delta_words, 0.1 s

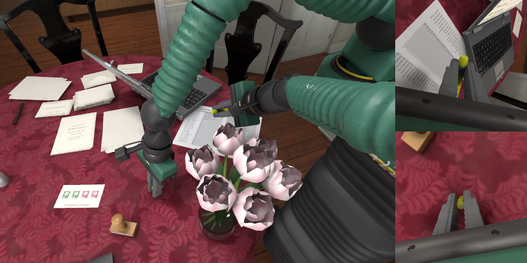R -133 566 287, -18 97 -14, -65 -1 76, 11. L 51 460 488, -51 68 53, -12 -66 74, 11. Camera 590, -2 75 66, 100 2 0

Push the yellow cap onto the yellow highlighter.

R left 1 tipaway 0 close 10 L right 0 close 5
